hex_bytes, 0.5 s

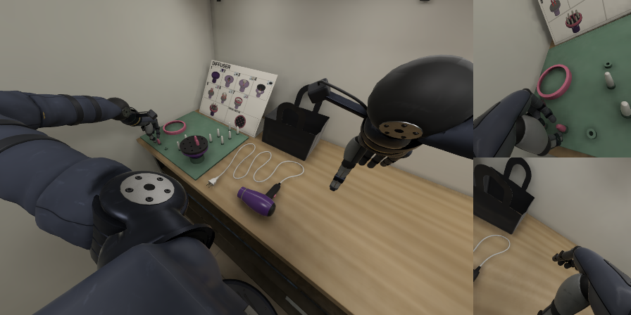R 242 262 227, 0 100 0, 76 0 65, 96, tips 15 -12 123, 21 106 124, 4 106 125, -13 107 122, -28 104 102. L -371 447 588, 0 100 0, -7 0 -100, 8, tips 15 -30 125, 15 -63 125, 6 -44 74, -10 -40 66, -21 -39 59. Base. Head 49 44. Camera 497, 0 70 71, 100 0 0

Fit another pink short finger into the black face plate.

80080080080080080000080080080080080080080080080080080080080080080082B800863800800800E90800800800800800800800800800800800800800800800800800800800800
